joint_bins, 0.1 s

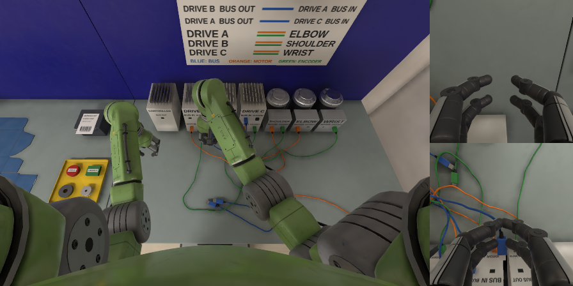R joints -29 -8 64 54 122 145 62, 459 15 1000, -1 0 -100, 0 100 0, 0, tips 19 -3 146, 18 6 147, -18 13 145, -18 -13 145. L joints 13 -32 76 58 45 -126 -60, 436 278 946, 2 0 -100, 4 100 1, 28, tips 19 22 147, 18 -22 146, -18 -23 147, -18 23 147. Torso joints 820. Base. Head 0 62. Camera 96 0 1648, 47 0 -88, 0 -100 0

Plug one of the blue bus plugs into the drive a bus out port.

130 150 108 120 139 116 137 1 128 128 128 128 128 128 128 128 128 128 128 128 128 128 128 128 128 128 128 59 128 128 128 128 128 128 128 128 128 128 128 128 128 128 128 128 128 128
